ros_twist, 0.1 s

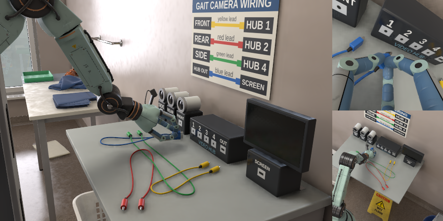R 655 58 60, 85 -10 -52, -11 -99 0, 4, tips 0 -13 146, 2 1 142, -11 7 146. Base. Camera 166 -791 427, 45 84 -29, 88 -47 0

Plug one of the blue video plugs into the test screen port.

twist: {linear: {x: -0.006, y: -0.007, z: 0.013}, angular: {x: 0.54, y: -0.26, z: 0.02}}
gripper: {position: 0.000}
thumb: {thumb_x: 0.000, thumb_y: 0.019, thumb_z: -0.009}
index: {index_x: 0.000, index_y: 0.000, index_z: 0.000}
middle: {middle_x: 0.000, middle_y: 0.000, middle_z: 0.000}
cmd_vel: {linear: {x: 0.000, y: 0.000}, angular: {z: 0.00}}
